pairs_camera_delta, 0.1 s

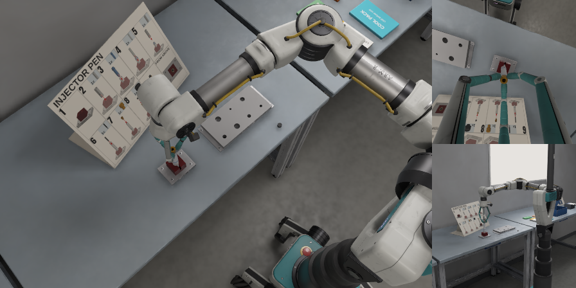R -123 16 1147, 0 40 91, -86 46 -21, 16, tips 0 -15 200, 13 7 200, -12 7 200. Base. Camera 1208, 0 -40 -92

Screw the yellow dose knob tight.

position x=+0 y=+0 z=+1 rotation rx=-0.1 ry=+10.4 rz=+23.8 grip=-16 thumb thumb_x=+0 thumb_y=+3 thumb_z=-1 index index_x=-4 index_y=-2 index_z=-2 middle middle_x=+4 middle_y=-3 middle_z=-2
